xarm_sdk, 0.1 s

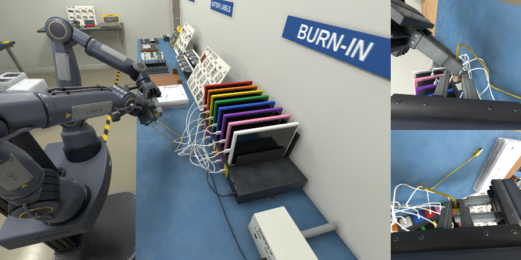R 424 52 175, 40 58 -71, -30 81 50, 13. L 443 67 175, 29 -82 -50, -17 47 -87, 21. Base. Camera 432 -585 607, 20 74 -64, 97 -24 1
right.set_servo_cartesian([423.9, 51.6, 175.3, 144.6, 29.8, -179.3])
right.set_gripper_position(100)
left.set_servo_cartesian([443.3, 67.3, 174.7, -119.9, 0.0, -160.3])
left.set_gripper_position(163)
base.move(0.0, 0.0, 0.0)

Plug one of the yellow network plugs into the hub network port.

right.set_servo_cartesian([424.2, 51.1, 175.3, 144.6, 29.7, -179.3])
right.set_gripper_position(63)
left.set_servo_cartesian([443.6, 67.7, 175.6, -119.9, 0.1, -160.3])
left.set_gripper_position(201)
